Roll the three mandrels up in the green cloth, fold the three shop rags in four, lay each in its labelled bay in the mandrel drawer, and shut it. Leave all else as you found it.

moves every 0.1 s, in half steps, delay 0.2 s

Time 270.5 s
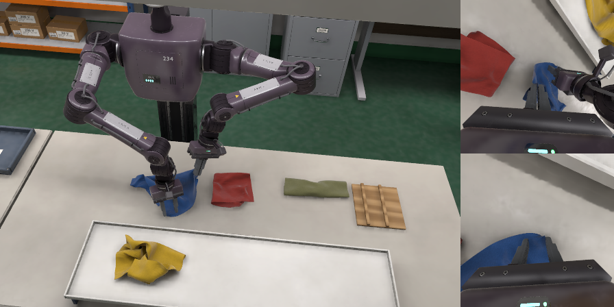C546 R453830491508598481407500462034e384726521 L477798511472592472416463460003e565712547

R498504502500500500495
hold
hold
hold
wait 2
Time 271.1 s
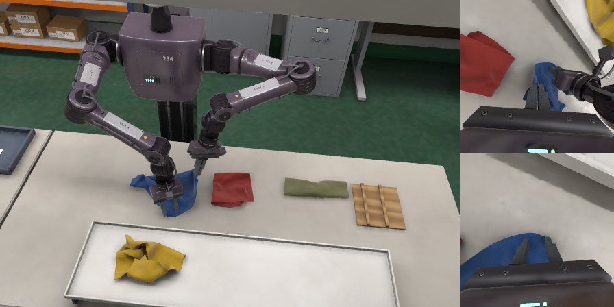C546 R453830490507598481407500462030e385726521 L477798511472592472416463460003e565712547

R498504504500500500495
hold
R500504504500500500496
R503504506
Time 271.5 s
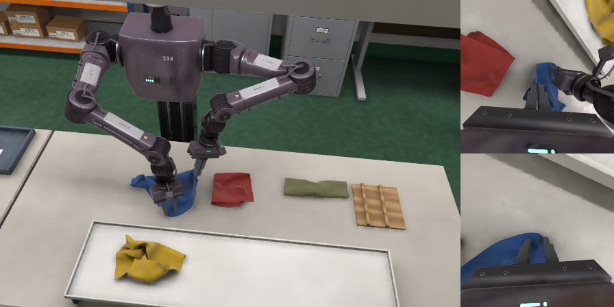C546 R453830490507598481407499463021e385726521 L477798511472592472416463460003e565712547

R505504506500500500495
R505504506
R505504506502500498495
R505504506
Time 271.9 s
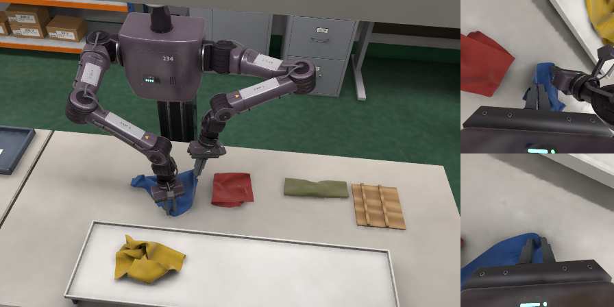C546 R454830491507598480407499463016e386726521 L477798511472592472416463460003e565712547

R503504506500500500497
R505504506
R505504506500500500497
hold
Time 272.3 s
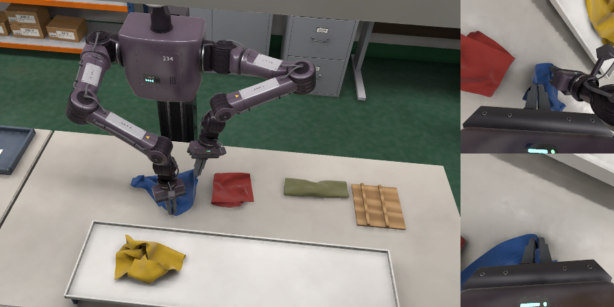C546 R455830491507598480407499463008e387727521 L477798511472592472416463460003e565712547

R502502504
R502502504
R503504506
hold
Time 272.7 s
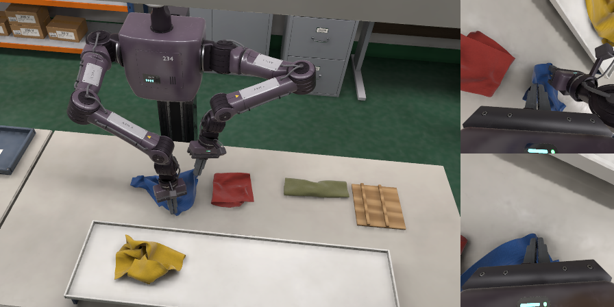C546 R456830491507598480407499463004e387727521 L477798511472592472416463460003e565712547

R500502504
hold
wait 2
R490486501500504498500 L497488494498504498500
R482466500498506496500 L496476484496508496500
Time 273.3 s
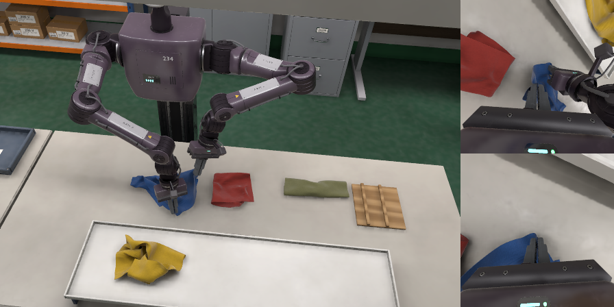C546 R456830492507598480407499463004e388727521 L477798511472592472416463460003e565712547

R471444495495510492500 L493464475495510492500
R463430494495514492500 L493454467495512490500
R459422490497516492500e444454507 L492450463493514491500e490486485
R461418490497514490500 L494450462493516491500e482472484
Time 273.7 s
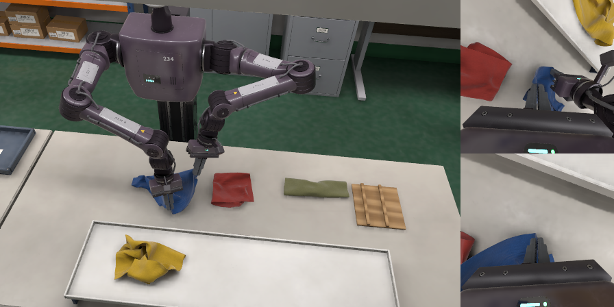C546 R451819490510597477405503470003e378721521 L476791505475592471412466468003e563708544

R463418490495514490500 L494450464493516489500
R461420490495516492500 L491448465493514489500
R459420488495516494500 L485450465493512491500
R458418486493514495500 L480450464489512493500
